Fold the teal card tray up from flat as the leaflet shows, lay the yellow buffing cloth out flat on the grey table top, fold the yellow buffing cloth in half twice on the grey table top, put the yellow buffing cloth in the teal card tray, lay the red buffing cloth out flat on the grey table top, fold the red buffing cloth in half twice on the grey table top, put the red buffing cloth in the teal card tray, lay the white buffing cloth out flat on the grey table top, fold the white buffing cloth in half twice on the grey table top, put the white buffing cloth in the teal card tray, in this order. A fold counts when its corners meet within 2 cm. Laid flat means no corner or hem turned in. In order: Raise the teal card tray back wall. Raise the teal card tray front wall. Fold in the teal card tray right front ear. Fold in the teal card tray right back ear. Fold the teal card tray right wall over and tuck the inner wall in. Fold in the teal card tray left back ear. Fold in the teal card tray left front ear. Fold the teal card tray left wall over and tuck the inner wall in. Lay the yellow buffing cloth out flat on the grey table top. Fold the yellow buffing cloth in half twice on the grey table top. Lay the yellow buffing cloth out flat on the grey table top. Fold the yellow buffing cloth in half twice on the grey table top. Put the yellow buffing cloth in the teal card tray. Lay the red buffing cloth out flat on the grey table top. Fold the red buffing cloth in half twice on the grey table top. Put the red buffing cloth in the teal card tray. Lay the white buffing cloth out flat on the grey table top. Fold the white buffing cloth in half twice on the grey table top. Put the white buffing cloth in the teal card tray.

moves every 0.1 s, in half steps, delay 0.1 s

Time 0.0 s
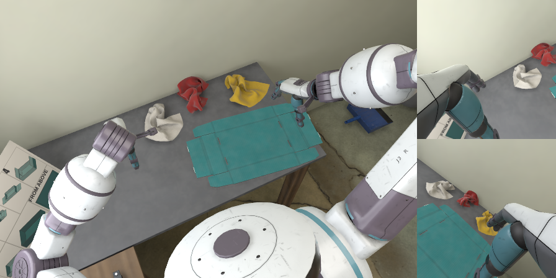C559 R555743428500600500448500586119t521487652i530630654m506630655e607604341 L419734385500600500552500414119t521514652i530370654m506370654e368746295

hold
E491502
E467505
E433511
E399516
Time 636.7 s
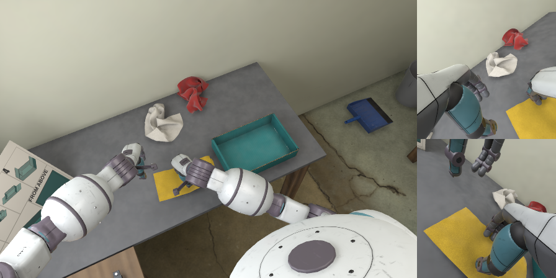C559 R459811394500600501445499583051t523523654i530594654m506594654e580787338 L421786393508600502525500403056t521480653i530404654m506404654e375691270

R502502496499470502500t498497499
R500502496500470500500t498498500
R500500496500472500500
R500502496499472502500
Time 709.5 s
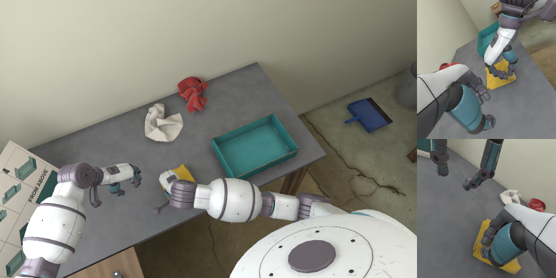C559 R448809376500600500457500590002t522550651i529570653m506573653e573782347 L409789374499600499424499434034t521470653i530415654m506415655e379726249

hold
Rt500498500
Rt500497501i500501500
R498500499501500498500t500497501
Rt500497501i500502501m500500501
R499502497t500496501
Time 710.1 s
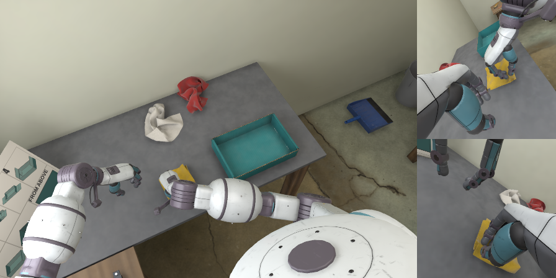C559 R448809376500600500457500590003t522548652i529570653m506572653e573782347 L409789374499600499424499435034t521470653i530415654m506415655e379726249

Rt499496501i500501501
hold
hold
hold
hold
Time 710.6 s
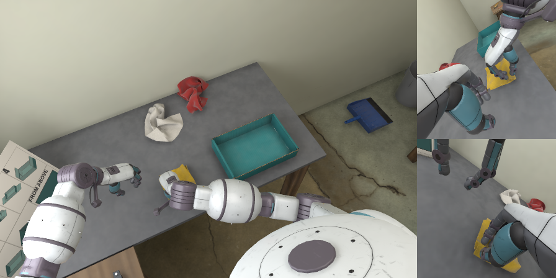C559 R448809375500600500457500590008t521544653i529572655m506572654e572782347 L409789374499600499424499434034t521470653i530415654m506415655e379726249

R501500498 L502504505503502495500
L501510510508504489500
L502518517511506483500
L502520522516508479500
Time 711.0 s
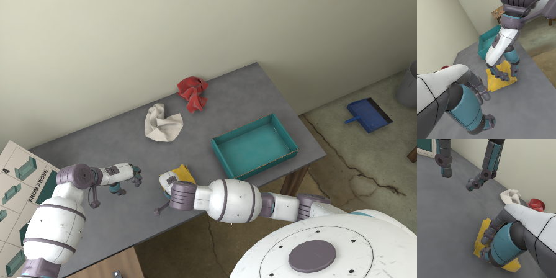C559 R448809375500600500457500590008t521544653i529572655m506572654e572782347 L410790375505600503423506436034t521470653i530415654m506415655e379728249

L505522525517510477500
L502522526517510477500
L505522528517510477500
L507526524515510476500
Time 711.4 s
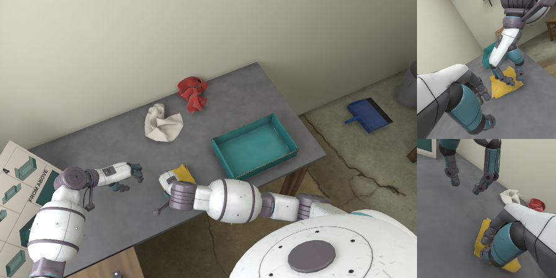C559 R448809375500600500457500590008t521544653i529572655m506572654e572782347 L411794381522597514422526444034t521470653i530415654m506415655e384736251

L507524524516510475500e530538532
L505524525518510476500
L504524527517510477500
L505526525514510478500
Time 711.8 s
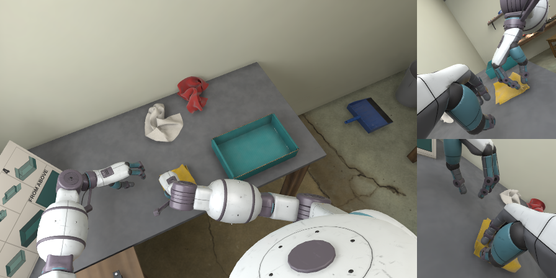C559 R448809375500600500457500590008t521544653i529572655m506572654e572782347 L413799387540589523424546454034t521470653i530415654m506415655e390744258

L502518522511508483500
L501514514508504489500
L502506505506502494500
L502502501
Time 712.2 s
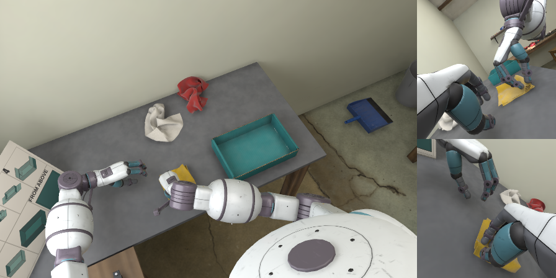C559 R448809375500600500457500590008t521544653i529572655m506572654e572782347 L415802391552581528429559462034t521470653i530415654m506415655e398750267

hold
hold
R501494503504500502500t500498500i500502500m500502500 L512502502499500502500t500498500i500501500m500501500
R501486503507500504500 L522502505498500504500t500495499
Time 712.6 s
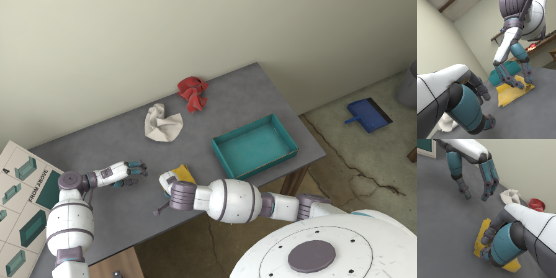C559 R448809375500600501457500590008t521544653i529572655m506572654e572782347 L415802391552581528428559462034t521470653i530415654m506415655e398750267

R502480501509500505500t500497500i500503500m500503500e507496508 L528502504t501492498i500503499m500502499
R501482498509500505500 L526502503499500502500t500497500i500502500m500503500
R501488498515500506500t500497500i500503500m500502500 L529504502499500502500i500503501m500504500
R498494495520500509500i500502500 L529504502499500502500t499499501i500502501m500504500e498500495
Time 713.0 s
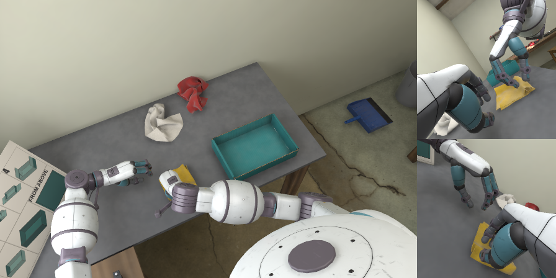C559 R448805376497600507457492590014t521541653i530575655m506576654e574781348 L420803392550582527427557462026t522464653i530417654m506417654e398751266

R500496496524500511500t500497500i500502500m500502500 L529502502498500504500t500501500i500501500m499500500
R502498496523500512500 L526500503t500497499i500502499m500502499
R500500496523500512500t501498500i500502500m500503500 L528502504499500502500t500499500i500502500m500501500
R500500496524500511500 L529504502499500502500m500501500
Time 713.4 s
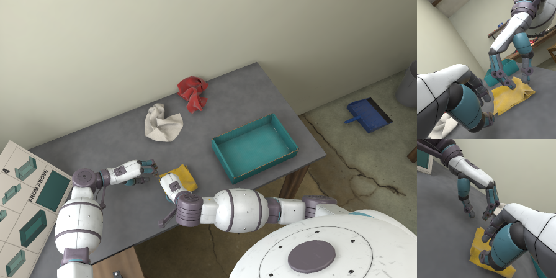C559 R448804375488596526459472587020t521537653i530578655m506578654e579783345 L427804392549584525426555461022t521463653i530420654m506421654e398752265

R501498494526500512500t500498500i500503500m500503500e522504494 L523504503t500498500i500501500
R501498494523500512500 L519508503499500502500t500500501i500501500m500501500
R500504496519498510500m500501500 L520508502t500501500m500499500
R501512498517500507500 L520508502t500497499i500503499m500501500
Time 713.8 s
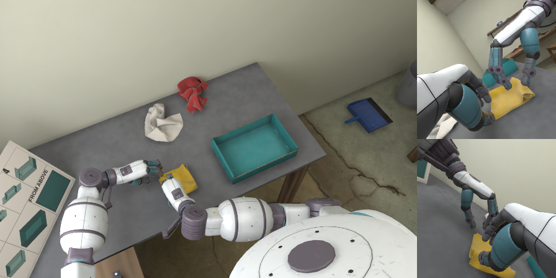C559 R448803375481590539461457581024t521536653i530581655m506581654e582784344 L431805393547584525425554461021t521462653i530421655m506421654e399753265

R501516498513500505500 L517508502499500502500t500498500i500501500
R499514497511500506500 L514508503t500501500m500499500
R498514499507500504500 L508510502t500498500i500501500m500501500
R500514500504500502500 L504514500t500493498i500505498m500502499
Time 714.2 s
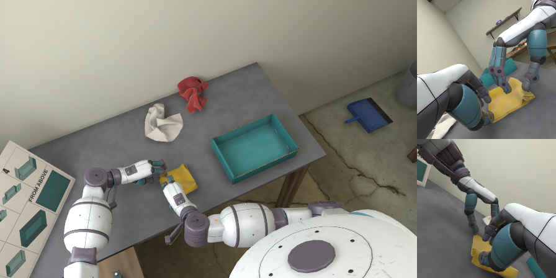C559 R448806375478585547463448577025t521536653i530581655m506581654e585785342 L434806393547585524425553460019t521462653i530422655m506421654e400754265

R499512502 L503514499t501491497i500506498m500503499
R500512500 L502512501t501493498
R500510500 L502508501
R500506500 L500504500t500499500
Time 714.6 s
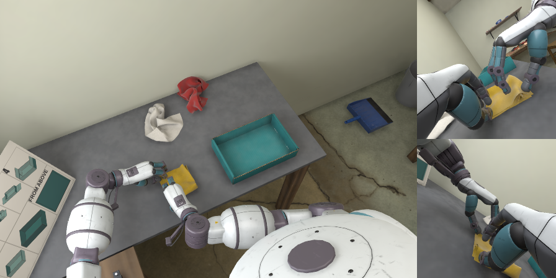C559 R447808375477585548463447576024t521536653i530581655m506581654e585785340 L435809393547585525425553460006t522453651i530428653m506423653e401755266

Lt499508503i500495502m500499501
Rt501498501 L500502500t499507502m500498501
Rt501497501 Lt500501501i500498501m500500501
Lt500503501m500502501
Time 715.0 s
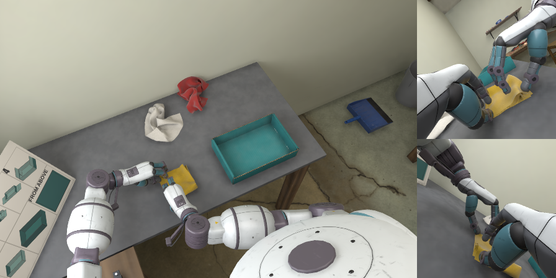C559 R448808375477585548463447576023t521537653i530581655m506581654e585785340 L435809393547585525425553460013t522456652i530424654m506422654e401755266

Rt501496501 L500502500t499504501m500502500
Lt499505501
Lt499505501
R499506502t501495501 Lt499506501
R500504500
R503492499 Lt499506501
R504480500t501495501e504494509 Lt499506501
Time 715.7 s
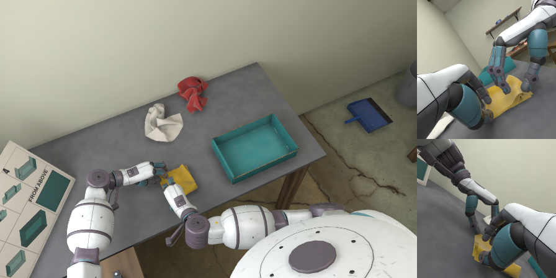C559 R448808375477585548463447576024t522536653i530581655m506581654e585785340 L435809393547585525425553460012t521458653i530425654m506424654e401755266

R506474501 Lt499507501
R506474501t499501500 Lt499507502
R516482509t499503499
R524486518 Lt500507502
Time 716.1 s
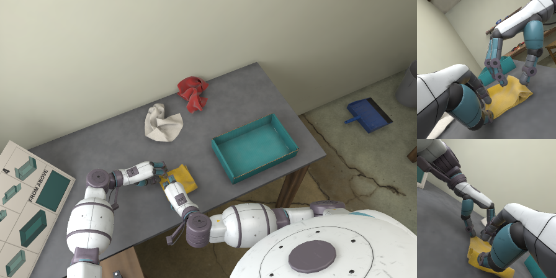C559 R449803375477585548463447576027t522533654i530581655m506581654e586784342 L435809393547585525425553460014t521459653i530425654m506424654e401755266

R529492522e532488517
R530494525
R529492522
R530494521 L500506500
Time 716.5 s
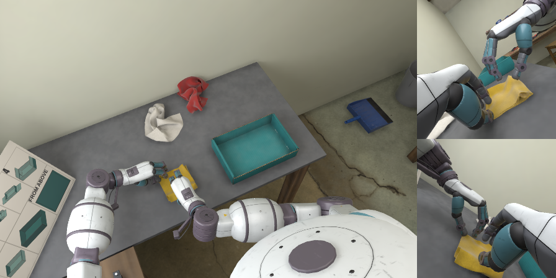C559 R455801380477585548463447576025t521535653i530581655m506581654e592782344 L435809393547585525425553460014t521459653i530425654m506424654e401755266

R522502519
R513510518 Lt499508501
R508514515
R508516514e513492509
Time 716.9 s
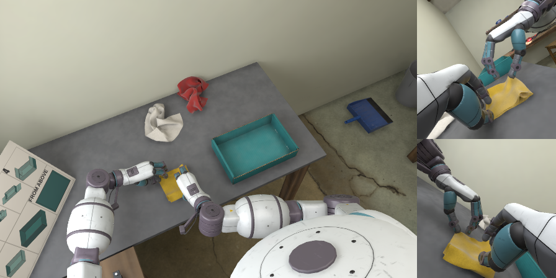C559 R459802383477585548463447576025t521535653i530581655m506581654e597781346 L435809393547585525425553460014t521459653i530425654m506424654e401755266

R507516508 Lt500508502
R502516505
R499516502
R500514500 Lt499507502
